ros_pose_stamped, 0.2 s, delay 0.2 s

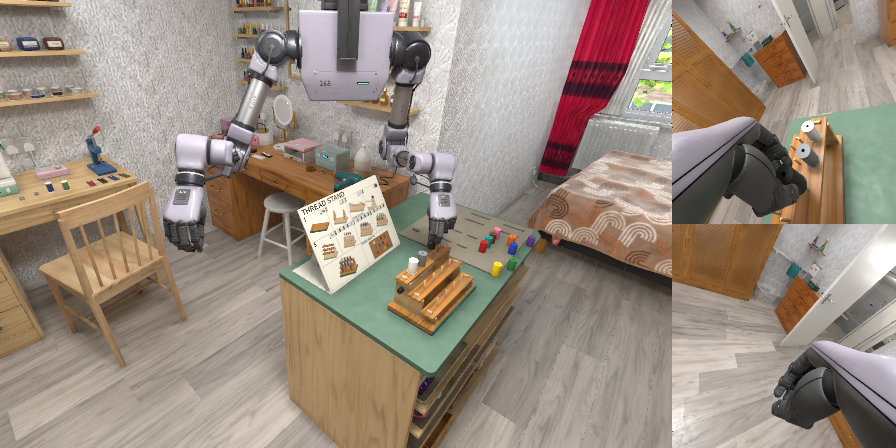R 530 -410 1057, 0 0 -100, 99 -14 0, 3, tips 15 37 125, 21 56 125, 5 55 125, -12 57 122, -30 57 109. L 378 243 949, 0 0 -100, -98 19 0, 22, tips 15 -28 124, 22 -65 125, 5 -65 125, -12 -41 60, -27 -39 54. Base. Camera 1251 -177 1510, -86 11 -49, 12 99 2
right_pose: {position: {x: 0.5295, y: -0.4095, z: 1.0575}, orientation: {x: -0.754, y: -0.657, z: 0.000, w: 0.002}}
right_gripper: {position: 0.0035}
right_thumb: {thumb_x: 0.0149, thumb_y: 0.0374, thumb_z: 0.1249}
right_index: {index_x: 0.0212, index_y: 0.0562, index_z: 0.1254}
right_middle: {middle_x: 0.0050, middle_y: 0.0554, middle_z: 0.1247}
right_ring: {ring_x: -0.0116, ring_y: 0.0566, ring_z: 0.1217}
right_little: {little_x: -0.0302, little_y: 0.0573, little_z: 0.1093}
left_pose: {position: {x: 0.3781, y: 0.2426, z: 0.9486}, orientation: {x: -0.638, y: 0.770, z: 0.002, w: 0.000}}
left_gripper: {position: 0.0218}
left_thumb: {thumb_x: 0.0150, thumb_y: -0.0285, thumb_z: 0.1241}
left_index: {index_x: 0.0221, index_y: -0.0652, index_z: 0.1254}
left_middle: {middle_x: 0.0050, middle_y: -0.0654, middle_z: 0.1245}
left_ring: {ring_x: -0.0115, ring_y: -0.0408, ring_z: 0.0596}
left_little: {little_x: -0.0273, little_y: -0.0386, little_z: 0.0543}
base: {forward: 0.0000, left: 0.0000, turn_left: 0.000}

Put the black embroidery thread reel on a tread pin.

right_pose: {position: {x: 0.5293, y: -0.4096, z: 1.0576}, orientation: {x: -0.754, y: -0.657, z: 0.000, w: 0.002}}
right_gripper: {position: 0.0040}
right_thumb: {thumb_x: 0.0143, thumb_y: 0.0380, thumb_z: 0.1241}
right_index: {index_x: 0.0211, index_y: 0.0562, index_z: 0.1254}
right_middle: {middle_x: 0.0050, middle_y: 0.0560, middle_z: 0.1253}
right_ring: {ring_x: -0.0118, ring_y: 0.0565, ring_z: 0.1218}
right_little: {little_x: -0.0304, little_y: 0.0572, little_z: 0.1093}
left_pose: {position: {x: 0.3792, y: 0.2441, z: 0.9343}, orientation: {x: -0.638, y: 0.770, z: -0.010, w: -0.007}}
left_gripper: {position: 0.0066}
left_thumb: {thumb_x: 0.0163, thumb_y: -0.0326, thumb_z: 0.1233}
left_index: {index_x: 0.0221, index_y: -0.0618, index_z: 0.1245}
left_middle: {middle_x: 0.0050, middle_y: -0.0640, middle_z: 0.1243}
left_ring: {ring_x: -0.0116, ring_y: -0.0413, ring_z: 0.0601}
left_little: {little_x: -0.0273, little_y: -0.0394, little_z: 0.0535}
base: {forward: 0.0000, left: 0.0001, turn_left: 0.000}
